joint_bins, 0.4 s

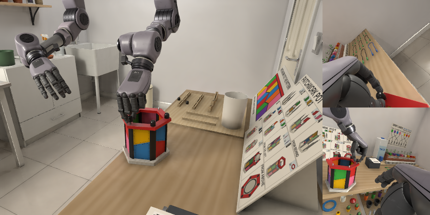R joints -7 -5 76 -124 63 111, 349 12 183, -16 43 -89, 63 73 24, 96, tips 15 -12 123, 26 105 124, 5 106 125, -16 106 122, -40 102 103. L joints -15 4 99 -1 -45 2, 390 303 159, 1 6 -100, -100 -1 -1, 3, tips 15 -33 124, 21 -58 126, 5 -45 64, -12 -42 58, -28 -39 52. Torso joints 732. Base. Camera 865 594 426, -85 -35 -39, -39 92 2

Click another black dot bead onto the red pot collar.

128 128 128 128 128 128 255 128 128 128 128 128 128 128 128 128 128 128 128 128 128 128 128 127 126 127 130 128 1 128 128 128 128 128 128 128 128 128 128 128 128 128 128 128 128 128 128 128
